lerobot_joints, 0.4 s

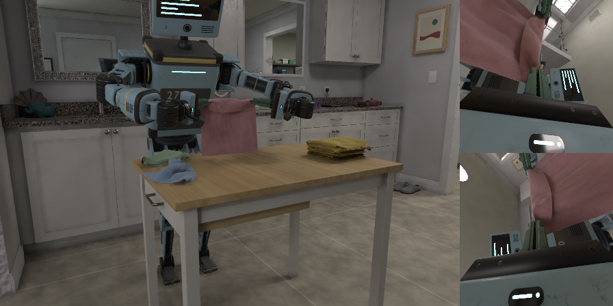R joints 100 29 -92 62 1 89 0, 511 -71 994, -51 85 16, -32 -1 -95, 2. L joints 94 36 -80 59 -6 100 5, 512 158 994, -51 -85 16, 31 0 95, 3. Torso joints 405. Base. Camera 1614 -535 1017, -87 45 -18, 46 89 -1
{"right_j1.pos": 99.9, "right_j2.pos": 29.1, "right_j3.pos": -91.8, "right_j4.pos": 61.9, "right_j5.pos": 1.4, "right_j6.pos": 89.4, "right_j7.pos": 0.1, "right_grip.pos": 2, "left_j1.pos": 94.3, "left_j2.pos": 36.0, "left_j3.pos": -80.1, "left_j4.pos": 59.1, "left_j5.pos": -6.2, "left_j6.pos": 99.6, "left_j7.pos": 4.5, "left_grip.pos": 3, "t1.pos": 405.2, "forward.pos": 0.0, "left.pos": 0.0, "turn_left.pos": 0.0}

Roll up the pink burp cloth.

{"right_j1.pos": 98.8, "right_j2.pos": 33.0, "right_j3.pos": -94.1, "right_j4.pos": 68.9, "right_j5.pos": 10.2, "right_j6.pos": 85.8, "right_j7.pos": 10.1, "right_grip.pos": 0, "left_j1.pos": 92.0, "left_j2.pos": 39.3, "left_j3.pos": -81.5, "left_j4.pos": 66.6, "left_j5.pos": 2.1, "left_j6.pos": 93.9, "left_j7.pos": 16.6, "left_grip.pos": 5, "t1.pos": 404.5, "forward.pos": 0.0, "left.pos": 0.1, "turn_left.pos": 0.0}
